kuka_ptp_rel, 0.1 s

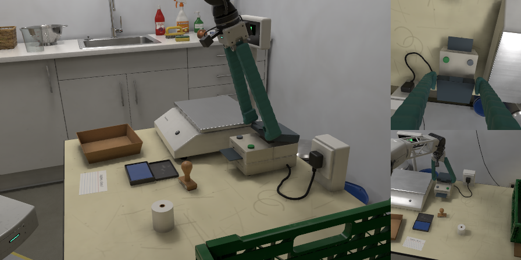R joints -31 24 90 6 47 -17, 858 519 136, 24 24 -94, -71 71 0, 115. Torso joints 180. Camera 1142 -459 521, -42 83 -37, 89 45 -3

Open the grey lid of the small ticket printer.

PTP_REL {A1 -0.13, A2 0.52, A3 -2.07, A4 -0.21, A5 1.54, A6 0.39}
GRIP(111.5)
